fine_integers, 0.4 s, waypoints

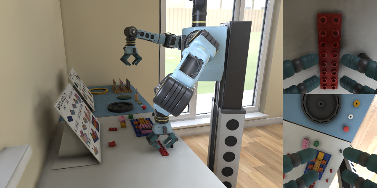R 424 -337 315, 0 0 -100, -76 -64 0, 33, tips 19 -25 109, 19 25 109, -19 25 110, -19 -24 109. L 214 167 9, 0 0 -100, -94 -33 0, 28, tips 19 22 109, 19 -22 109, -19 -22 109, -19 22 109. Base. Camera 211 1041 511, 10 -96 -27, -99 -10 -1
42410,-33681,31537,-28485,13242,28,3302,1859,-2472,10903,1857,2450,10941,-1857,2479,10995,-1857,-2439,10942,21391,16742,854,25602,-18141,-16,2802,1854,2191,10863,1857,-2231,10891,-1857,-2191,10908,-1857,2207,10910,0,0,0

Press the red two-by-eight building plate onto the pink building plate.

42402,-33682,31535,-28485,13243,31,3301,1859,-2475,10898,1857,2494,10977,-1857,2484,10985,-1857,-2456,10943,21422,16595,-122,25616,-18151,64,1623,1854,1517,10864,1857,-1546,10889,-1857,-1505,10907,-1857,1522,10908,7,5,-1
